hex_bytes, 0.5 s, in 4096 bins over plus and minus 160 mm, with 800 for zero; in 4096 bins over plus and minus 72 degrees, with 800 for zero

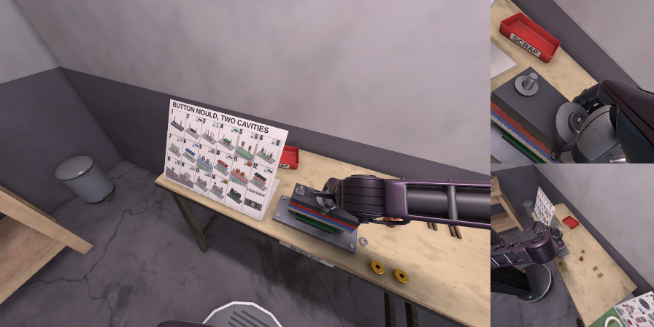R 219 433 267, -4 100 1, 39 1 92, 52, tips 12 10 105, 18 74 107, 4 74 106, -10 74 102, -23 73 92. Base. Camera 559, 0 72 69, 100 0 0

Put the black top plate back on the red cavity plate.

8048047FA7F58017FE8BE800800800800800800800800800800800800800800800800800800
